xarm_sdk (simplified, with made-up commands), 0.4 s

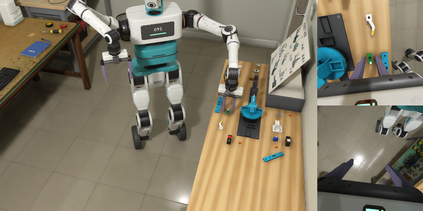R 391 -283 1063, 0 0 -100, 0 100 0, 128. L 604 296 870, 0 0 -100, -49 -87 0, 38. Base. Camera 1823 -333 2110, -73 14 -67, 22 98 -4
right.set_servo_cartesian([391.1, -283.4, 1063.3, 180.0, 0.0, 180.0])
right.set_gripper_position(850)
left.set_servo_cartesian([604.3, 295.9, 869.8, 180.0, 0.2, -29.1])
left.set_gripper_position(250)
base.move(0.0, 0.0, 0.0)

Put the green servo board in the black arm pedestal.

left.set_servo_cartesian([604.3, 295.9, 867.8, 180.0, 0.1, -29.1])
left.set_gripper_position(0)
base.move(0.0, 0.1, 0.0)
